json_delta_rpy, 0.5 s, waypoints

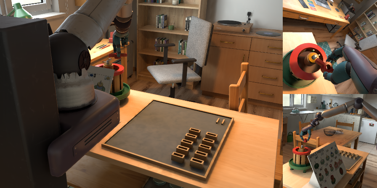R 740 257 257, 1 -2 -100, 78 62 -1, 26, tips 15 25 124, 24 67 125, 6 65 125, -10 42 56, -22 41 51. Base. Camera -424 -427 651, 82 39 -41, 43 -90 1

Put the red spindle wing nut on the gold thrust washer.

{"arm": {"position": {"x": -6.1, "y": 55.9, "z": -6.6}, "rotation": {"roll": 0.1, "pitch": -0.2, "yaw": 9.4}, "grip": 0.11, "thumb": {"thumb_x": 1.0, "thumb_y": 13.1, "thumb_z": -3.1}, "index": {"index_x": -1.0, "index_y": -6.3, "index_z": -1.7}, "middle": {"middle_x": -0.2, "middle_y": -6.1, "middle_z": -2.6}, "ring": {"ring_x": -0.1, "ring_y": 0.2, "ring_z": -0.1}, "little": {"little_x": 0.7, "little_y": -0.8, "little_z": 0.6}}, "base": {"forward": 0.0, "left": 0.3, "turn_left": 0.0}}
